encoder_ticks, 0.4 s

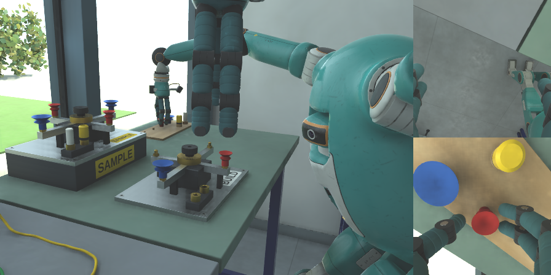R joints 121 75 -116 54 122 -74 -119, 604 -495 855, 0 1 -100, -43 90 1, 37, tips 0 -28 145, 12 27 147, -12 26 146. L joints 45 130 -9 94 128 -98 101, 392 465 1088, 0 0 -100, 0 -100 0, 126, tips 0 75 145, 12 -74 147, -12 -74 147. Torso joints 383. Base. Camera 390 827 1150, 3 -96 -26, -100 -4 3
3420,2900,725,2660,3439,1202,694,37,0,-28,145,12,27,147,-12,26,146,2563,3523,1949,3121,3502,937,3194,126,0,75,145,12,-74,147,-12,-74,147,383,0,0,2048

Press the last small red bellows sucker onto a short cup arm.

3419,2899,725,2660,3440,1201,694,24,0,-21,145,12,18,147,-12,19,146,2563,3523,1949,3121,3502,937,3194,126,0,75,145,12,-74,147,-12,-74,147,383,0,0,2048
